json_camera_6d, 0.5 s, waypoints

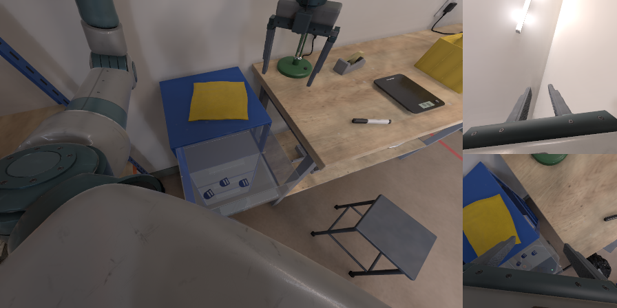R 168 -240 480, 0 52 86, 90 38 -23, 128. L -193 -619 30, 30 -62 -73, 8 -74 67, 44. Camera 675, 0 -51 -86
{"right": {"position": [0.168, -0.240, 0.480], "rotation": [0.444, -0.768, 0.461, 0.896, 0.380, -0.230], "gripper": 0.128}, "left": {"position": [-0.193, -0.619, 0.030], "rotation": [0.951, 0.255, 0.173, 0.078, -0.742, 0.666], "gripper": 0.044}}

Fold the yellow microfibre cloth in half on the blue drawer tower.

{"right": {"position": [0.168, -0.240, 0.480], "rotation": [0.444, -0.769, 0.460, 0.896, 0.381, -0.229], "gripper": 0.128}, "left": {"position": [-0.094, -0.580, 0.091], "rotation": [0.646, 0.487, 0.587, -0.271, -0.573, 0.774], "gripper": 0.044}}
